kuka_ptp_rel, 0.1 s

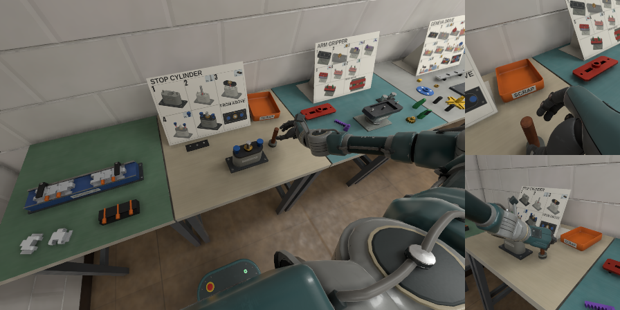R joints 69 82 -108 102 -7 -26 160, 534 -405 98, 52 44 -74, 65 -76 0, 45, tips 15 17 125, 23 76 125, 6 76 125, -10 40 66, -22 39 60. Torso joints 811. Base. Head -20 55. Camera 121 -31 671, 54 -19 -82, -34 -94 0

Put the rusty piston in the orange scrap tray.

PTP_REL {A1 -0.76, A2 -1.03, A3 0.25, A4 -0.83, A5 -0.87, A6 -0.28, A7 1.08}
GRIP(44.6)
